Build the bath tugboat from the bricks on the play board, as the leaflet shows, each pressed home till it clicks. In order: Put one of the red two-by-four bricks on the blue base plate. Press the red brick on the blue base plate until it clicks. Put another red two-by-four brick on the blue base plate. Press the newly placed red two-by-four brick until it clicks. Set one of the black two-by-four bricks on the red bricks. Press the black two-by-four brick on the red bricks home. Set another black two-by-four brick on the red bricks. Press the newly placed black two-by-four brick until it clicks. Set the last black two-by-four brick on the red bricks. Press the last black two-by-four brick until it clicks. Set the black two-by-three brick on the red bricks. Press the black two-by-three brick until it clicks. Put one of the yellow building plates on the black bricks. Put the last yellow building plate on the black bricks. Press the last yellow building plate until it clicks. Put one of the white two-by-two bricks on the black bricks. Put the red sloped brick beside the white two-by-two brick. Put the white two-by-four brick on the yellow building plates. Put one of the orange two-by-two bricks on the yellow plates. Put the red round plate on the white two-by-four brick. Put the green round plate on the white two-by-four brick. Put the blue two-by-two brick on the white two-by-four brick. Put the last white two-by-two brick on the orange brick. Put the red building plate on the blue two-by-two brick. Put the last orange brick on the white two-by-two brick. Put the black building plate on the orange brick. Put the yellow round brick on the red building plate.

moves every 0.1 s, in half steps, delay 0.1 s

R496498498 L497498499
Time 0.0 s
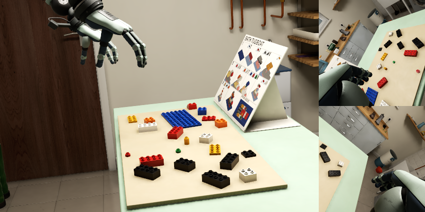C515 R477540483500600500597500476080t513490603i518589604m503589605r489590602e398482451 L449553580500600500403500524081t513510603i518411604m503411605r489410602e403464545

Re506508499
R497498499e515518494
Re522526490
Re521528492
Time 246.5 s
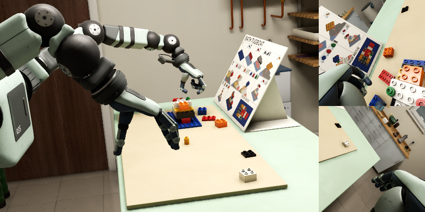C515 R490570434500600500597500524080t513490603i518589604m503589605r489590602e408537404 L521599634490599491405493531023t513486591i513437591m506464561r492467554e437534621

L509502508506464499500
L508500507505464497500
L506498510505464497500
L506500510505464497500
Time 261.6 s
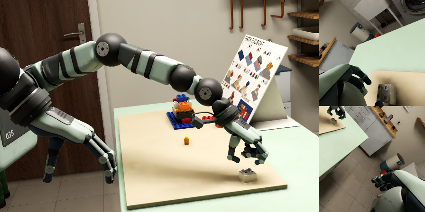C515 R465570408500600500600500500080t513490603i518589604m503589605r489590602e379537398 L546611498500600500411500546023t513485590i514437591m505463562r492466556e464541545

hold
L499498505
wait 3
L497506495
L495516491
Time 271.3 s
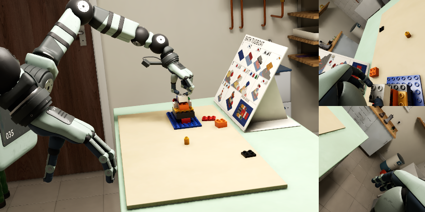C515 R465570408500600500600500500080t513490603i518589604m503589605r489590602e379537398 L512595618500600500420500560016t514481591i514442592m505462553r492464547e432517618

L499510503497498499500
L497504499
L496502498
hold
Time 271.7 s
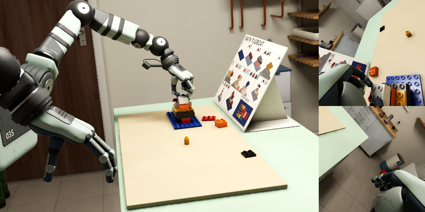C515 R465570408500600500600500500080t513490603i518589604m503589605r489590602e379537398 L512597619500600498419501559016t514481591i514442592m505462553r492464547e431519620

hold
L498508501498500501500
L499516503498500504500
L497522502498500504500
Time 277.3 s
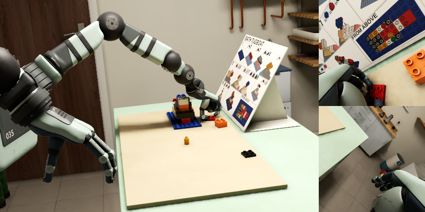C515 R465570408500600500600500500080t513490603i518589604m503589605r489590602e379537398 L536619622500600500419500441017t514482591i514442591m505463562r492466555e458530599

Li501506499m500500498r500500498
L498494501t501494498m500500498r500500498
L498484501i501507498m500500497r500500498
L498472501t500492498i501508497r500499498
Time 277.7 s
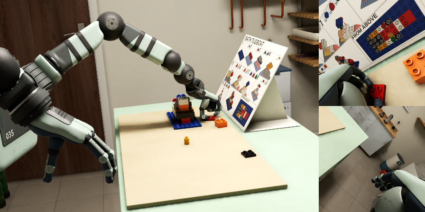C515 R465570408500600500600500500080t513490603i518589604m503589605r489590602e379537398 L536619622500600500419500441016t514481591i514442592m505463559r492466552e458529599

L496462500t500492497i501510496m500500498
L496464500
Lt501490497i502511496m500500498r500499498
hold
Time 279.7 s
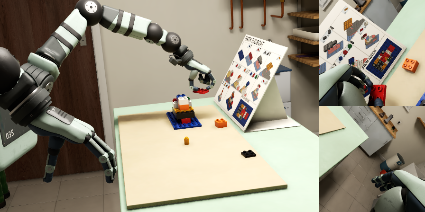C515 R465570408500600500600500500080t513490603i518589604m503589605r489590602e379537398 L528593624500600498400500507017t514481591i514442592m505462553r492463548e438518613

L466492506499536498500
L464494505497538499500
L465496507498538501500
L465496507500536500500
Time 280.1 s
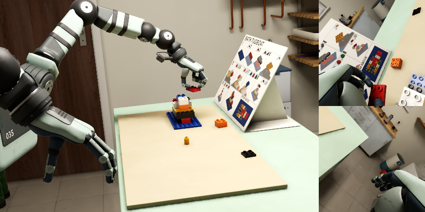C515 R465570408500600500600500500080t513490603i518589604m503589605r489590602e379537398 L521591625500600497406501534017t514481591i514442592m505462553r492463548e434519618

L465498507499536498500
L466500506497536499500
L468506505498528501500
L472514504500516500500
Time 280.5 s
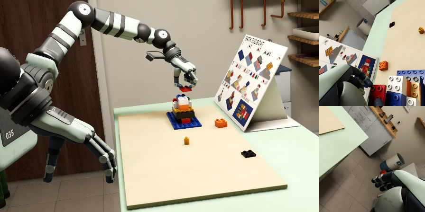C515 R465570408500600500600500500080t513490603i518589604m503589605r489590602e379537398 L515592626500600496417502555017t514481591i514442592m505462553r492463548e432521621

L481514504500506500500
L489506502
hold
hold
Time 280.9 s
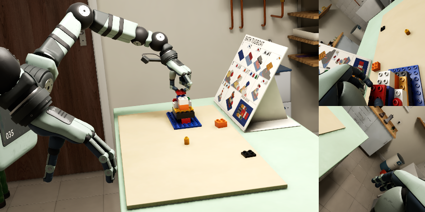C515 R465570408500600500600500500080t513490603i518589604m503589605r489590602e379537398 L511594627499600496421502561017t514481591i514442592m505462553r492463548e431521622

hold
L500502500498500501500
L500506500
L499508498498500501500
L499504498
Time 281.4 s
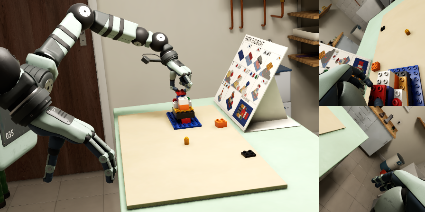C515 R465570408500600500600500500080t513490603i518589604m503589605r489590602e379537398 L511595627498600496421501561017t514481591i514442592m505462553r492463548e431522623

L497502499
hold
hold
hold
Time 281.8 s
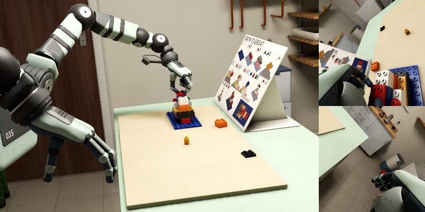C515 R465570408500600500600500500080t513490603i518589604m503589605r489590602e379537398 L511596627498600495421502561017t514481591i514442592m505462553r492463548e431523623

hold
L497508499
L497516499
L496522500
L497526502
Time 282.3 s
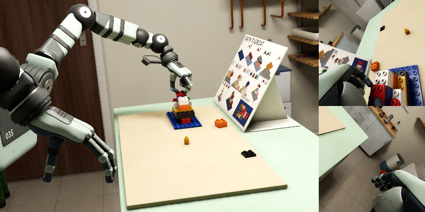C515 R465570408500600500600500500080t513490603i518589604m503589605r489590602e379537399 L511596626499600495421502561017t514481591i514442592m505462553r492463548e432523623

L496524500
hold
hold
L494512501t500494499i501507498
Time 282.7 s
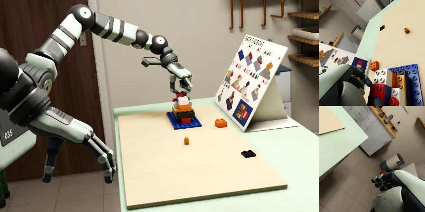C515 R465570408500600500600500500080t513490603i518589604m503589605r489590602e379537399 L511597627500600496421502561017t514481590i514441591m505462553r492463548e432523623

L494504501t500500501i500501500
L494492501t500501500i500499500
L496480500
L504466495t500502500
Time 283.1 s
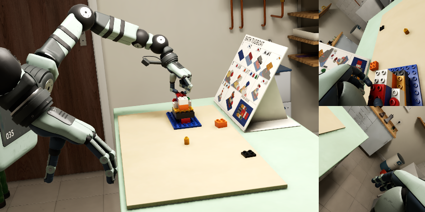C515 R465570408500600500600500500080t513490603i518589604m503589605r489590602e379537399 L511595627498600495421501561018t514481590i514440591m505462553r492463548e431522623

L515460487502498499500t499504500i499496500m500501503r500501503
L538478466502494499500t500503500m500500505r500502505
L561504449502492499500t500502500m500500505r500502506e541508479
L573526442503490501500i500499500m500500505e557520474
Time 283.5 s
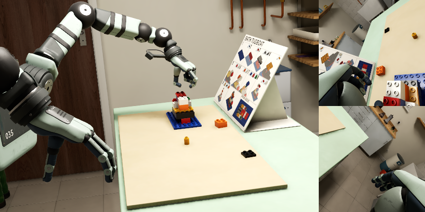C515 R465570408500600500600500500080t513490603i518589604m503589605r489590602e379537398 L519591620499600496419501558023t514485590i513437591m505462557r492465552e435522619

L576538440503488498500m500501504r500501503
L573542439503488498500m500501504
L570544441503488498500
L555548452503490498500
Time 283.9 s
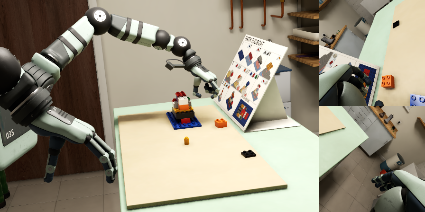C515 R465570408500600500600500500080t513490603i518589604m503589605r489590602e379537398 L533599609498600498415500552022t514485590i514437591m505463562r492466555e446526614

L542554464502492496500
L523546480501494497500
L508536491
L499520498
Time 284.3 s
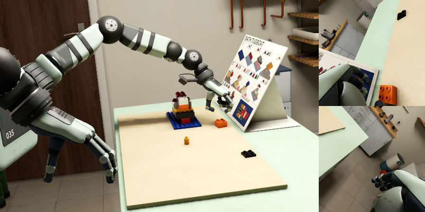C515 R465570408500600500600500500080t513490603i518589604m503589605r489590602e379537398 L542611602499600500412500547022t514485590i514437591m505463562r492466555e456534608

L497506499
hold
hold
L501506497
L500516496502498499500
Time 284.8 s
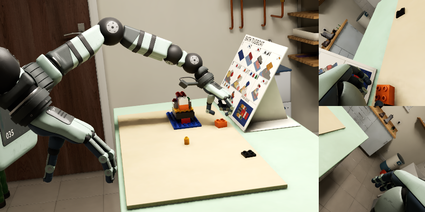C515 R465570408500600500600500500080t513490603i518589604m503589605r489590602e379537398 L542612602500600500412500547022t514485590i514437591m505463562r492466555e456535608

L500520496
L497518499
L498510501
hold
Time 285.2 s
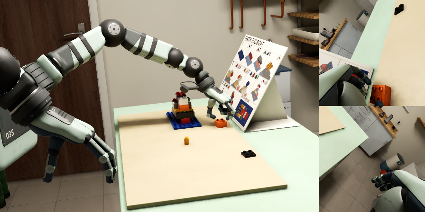C515 R465570408500600500600500500080t513490603i518589604m503589605r489590602e379537398 L542615601500600500411500546022t514485590i514437591m505463562r492466555e457536607

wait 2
Lt500497500i500503500
Lt500496500i500505500
hold
Lt500497500i500505500
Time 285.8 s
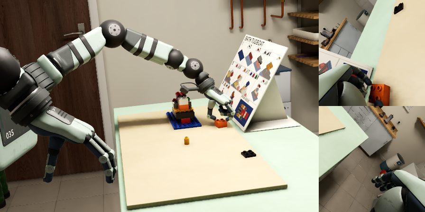C515 R465570408500600500600500500080t513490603i518589604m503589605r489590602e379537398 L542616602500600500411500546019t514483590i514439591m505463562r492466555e457536607

Lt500497500i500504500
Lt500500499i500502499
Lt500496498i501506497m500500498r500500499
Lt501491497i502509496m500500497r500500497
hold
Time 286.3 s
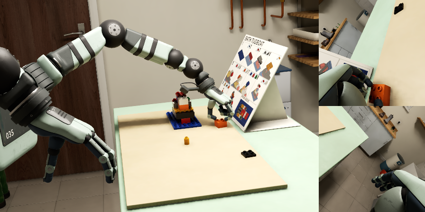C515 R465570408500600500600500500080t513490603i518589604m503589605r489590602e379537398 L542616602500600500411500546016t514482590i514442591m505463561r492466554e457536607

L497500499t501489497i502511496m500500497
L497494499m500500497r500500498
L497484499r500500498
L497472499m500500497r500500498
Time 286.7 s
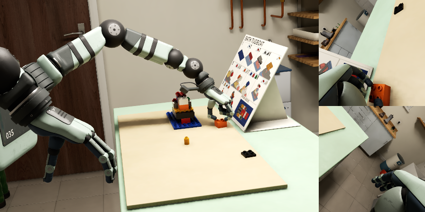C515 R465570408500600500600500500080t513490603i518589604m503589605r489590602e379537398 L542615602500600500411500546016t514481591i515442592m505463558r492466551e457535607

L497462499
L497464499m500500498r500500498
Lm500500498
hold
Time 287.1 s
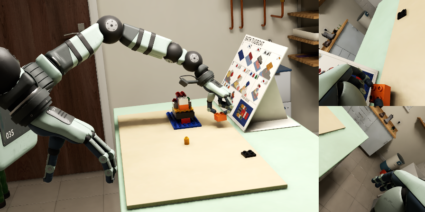C515 R465570408500600500600500500080t513490603i518589604m503589605r489590602e379537398 L542609601500600500411500547016t514481591i515442592m505463555r492466549e455532607

Lm500499498r500499499
L498498501
L495490503
L490474503
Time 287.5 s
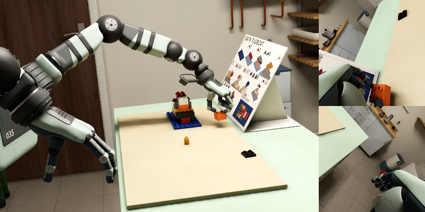C515 R465570408500600500600500500080t513490603i518589604m503589605r489590602e379537398 L542609601500600500411500546016t514481591i515442592m505462553r492466548e455532607

L478462510500504500500t501489495r500499499
L464452521500506500500
L446446531500508500500
L430442538498510501500
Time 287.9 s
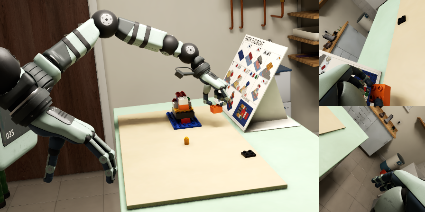C515 R465570408500600500600500500080t513490603i518589604m503589605r489590602e379537398 L537600605500600500413500549016t514481591i515442592m505462553r492464547e448524610

L423442542498510501500
L424446544500510500500
L429460541500510500500
L435480535501510502500
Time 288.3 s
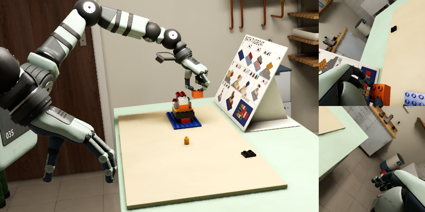C515 R465570408500600500600500500080t513490603i518589604m503589605r489590602e379537398 L521589614501600500417501555016t514481591i515442592m505462553r492464547e433516616

L450502525
L473518513
L489520504
L498510501500502500500
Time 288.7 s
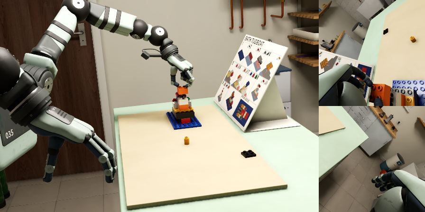C515 R465570408500600500600500500080t513490603i518589604m503589605r489590602e379537398 L512589618500600500419500558016t514481591i515442592m505462553r492464547e429515617

hold
L497498499500500500500
hold
hold
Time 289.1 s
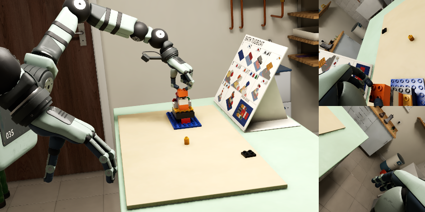C515 R465570408500600500600500500080t513490603i518589604m503589605r489590602e379537398 L512591618500600500419500559016t514481591i515442592m505462553r492464547e429515618

L499504503
L499510503
L499510503
L498506501500498500500
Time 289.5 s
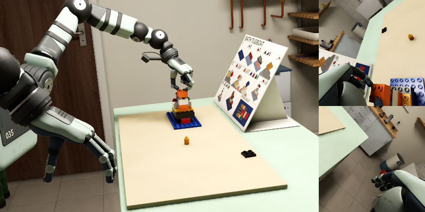C515 R465570408500600500600500500080t513490603i518589604m503589605r489590602e379537398 L512592618500600500419500559016t514481591i515442592m505462553r492464547e430516618

hold
hold
L498502501
hold
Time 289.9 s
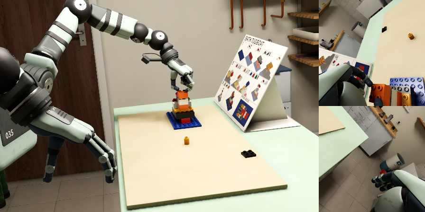C515 R465570408500600500600500500080t513490603i518589604m503589605r489590602e379537398 L512592618500600500418500558016t514481591i514442592m505462553r492464547e430516618

hold
L498502504500502500500
hold
L496504505
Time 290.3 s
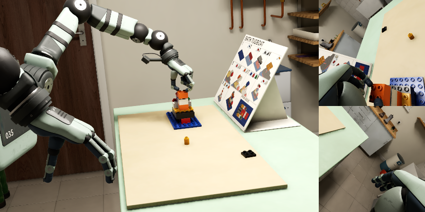C515 R465570408500600500600500500080t513490603i518589604m503589605r489590602e379537398 L512592619500600500419500559016t514481591i514442592m505462553r492464547e430516618

L498506504
L498512504
L498518501
L498524501
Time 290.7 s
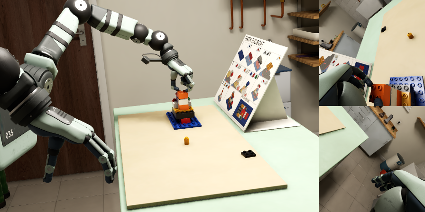C515 R465570408500600500600500500080t513490603i518589604m503589605r489590602e379537398 L512593619500600500419500559016t514481590i514441592m505462553r492464547e431517618

L497524502
L497524502
hold
hold
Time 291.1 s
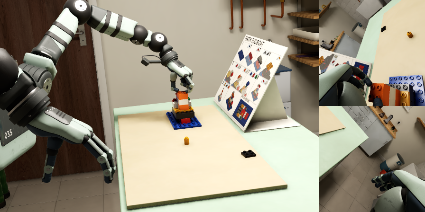C515 R465570408500600500600500500080t513490603i518589604m503589605r489590602e379537398 L512594619501600500419501559016t514481590i514441591m505462553r492464547e431517619

hold
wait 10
L497510502t500494499i501507499
L497500502t500499500i500501500
L498488501t500501500i500499500
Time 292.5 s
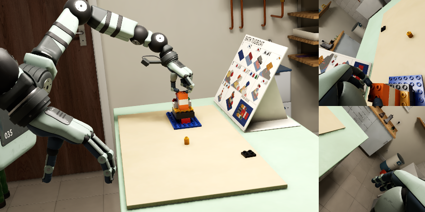C515 R465570408500600500600500500080t513490603i518589604m503589605r489590602e379537398 L512594619501600500419500559016t514481590i514441591m505462553r492464547e431517619

L499478498
L504468486t500502500i500499500
L511468468t499503500i499496500m500501503r500501503
L524486445t499503500m500500505r500502505e517496481
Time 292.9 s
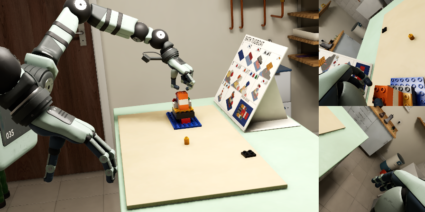C515 R465570408500600500600500500080t513490603i518589604m503589605r489590602e379537398 L513590618500600500419500559018t514482590i514441591m505462553r492464547e430515617

L535506424500498500500m500500505r500501506
L541520411i500499501m500500505r500501505
L541526407500496500500i500499501m500500504
L542528404m500501504r500500502
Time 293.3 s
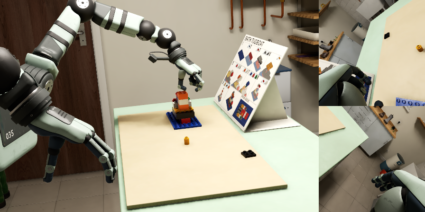C515 R465570408500600500600500500080t513490603i518589604m503589605r489590602e379537399 L520590603500600500418499558022t513485590i514437591m505463558r492466553e435515612

L542526404499498498500
L543526406499498498500
L543524406499496498500
L545524407
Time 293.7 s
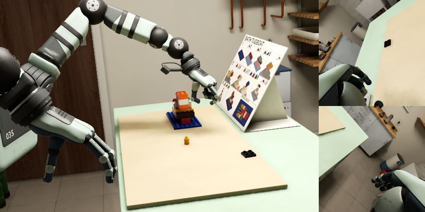C515 R465570408500600500600500500080t513490603i518589604m503589605r489590602e379537399 L531597580499600500417499556022t513485590i514436592m505464562r492466555e449518599

L546524408499498498500
L544524405500496500500
L542524404500496500500
L543526403
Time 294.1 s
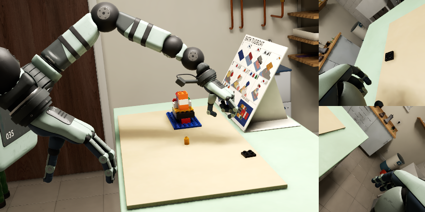C515 R465570408500600500600500500080t513490603i518589604m503589605r489590602e379537399 L542603559499600500416499554022t513485590i514436592m505464562r492466555e460524585

L545530407499498498500
L538532418499496498500
L529534435
L518532459
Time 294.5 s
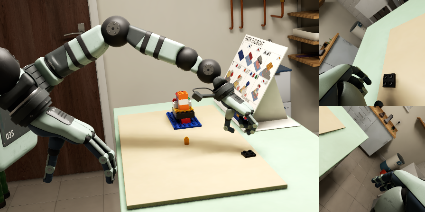C515 R465570408500600500600500500080t513490603i518589604m503589605r489590602e379537399 L550609541499600500415499552022t513485590i514436592m505464562r492466555e466533574

L508528482
L502516496
hold
hold
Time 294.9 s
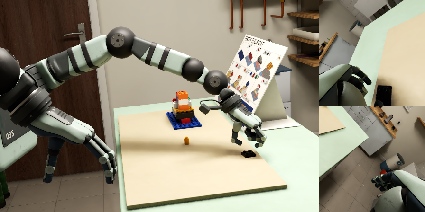C515 R465570408500600500600500500080t513490603i518589604m503589605r489590602e379537398 L553615535500600500414500552022t513485590i514436592m505464562r492466555e469540569

hold
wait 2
L499500505
hold
hold
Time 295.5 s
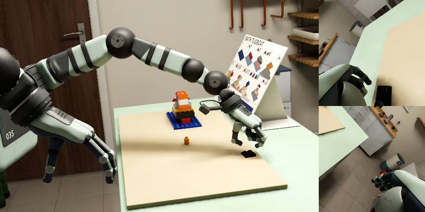C515 R465570408500600500600500500080t513490603i518589604m503589605r489590602e379537398 L553615535500600500414500552022t513485590i514436592m505464562r492466555e469540569

hold
L497508499
L496516498
L496520498
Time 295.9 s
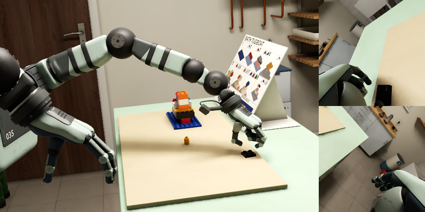C515 R465570408500600500600500500080t513490603i518589604m503589605r489590602e379537398 L553616535500600500414500552022t513485590i514436592m505464562r492466555e469540569

L497518499
hold
L499502503
hold
